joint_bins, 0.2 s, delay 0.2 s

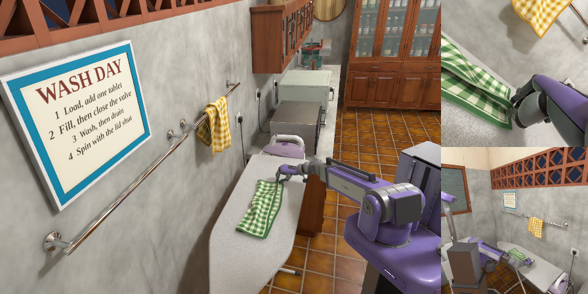R joints 103 72 56 75 -52 -95, 82 -631 909, 34 -37 -87, 59 -64 50, 0, tips 15 38 123, 24 52 120, 6 50 124, -8 28 64, -17 31 56. Torso joints 694. Camera 845 493 1879, -32 -82 -48, -91 41 -9

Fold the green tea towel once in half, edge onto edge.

127 129 129 127 128 130 0 127 122 134 130 133 132 129 135 132 128 128 129 128 128 128 128
